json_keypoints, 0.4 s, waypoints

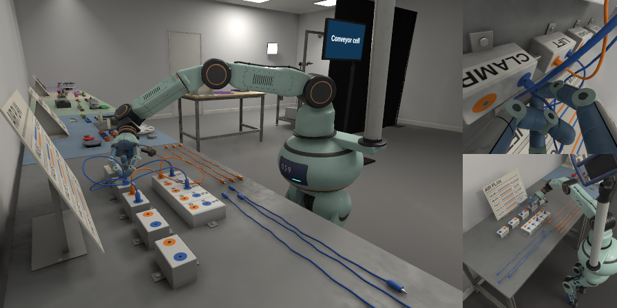R 661 -114 82, 30 79 -54, 20 50 84, 15, tips 0 28 102, 8 1 143, -10 1 143. Base. Camera 826 715 390, -53 -79 -30, -83 55 1
{"arm": {"points": [624.9, -208.6, 146.4, 657.6, -122.8, 67.2, 664.4, -105.3, 96.8], "thumb": [0.0, 28.4, 101.8], "index": [8.3, 0.6, 142.9], "middle": [-9.9, 0.9, 143.4]}, "base": [0.0, 0.0, 0.000]}

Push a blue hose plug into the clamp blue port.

{"arm": {"points": [623.6, -210.4, 129.7, 655.3, -125.8, 48.3, 663.2, -105.9, 81.8], "thumb": [0.0, 28.2, 102.3], "index": [-11.7, -2.9, 130.3], "middle": [11.0, -6.0, 129.2]}, "base": [-0.5, 0.2, 0.000]}
